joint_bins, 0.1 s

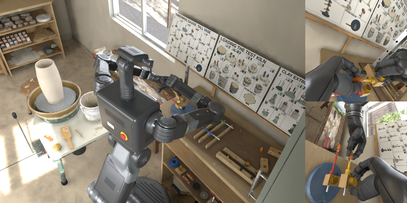R joints 76 15 -82 106 37 -81 29, 467 53 191, 36 -28 -89, 61 79 0, 21, tips 15 28 125, 24 65 125, 7 63 126, -10 43 56, -22 42 51. L joints 74 56 -102 88 1 30 145, 490 141 162, -23 -90 -36, -97 25 0, 8, tips 15 -35 125, 23 -59 125, 6 -57 125, -10 -43 56, -22 -41 51. Torso joints 380. Base. Camera -613 -739 1315, 54 51 -67, 69 -72 0

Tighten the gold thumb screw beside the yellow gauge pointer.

129 138 128 127 151 156 86 64 128 127 128 128 129 128 128 129 128 128 128 128 128 128 128 128 128 128 128 128 128 128 0 128 128 128 128 128 128 128 128 128 128 128 128 128 128 128 128 128 128 128
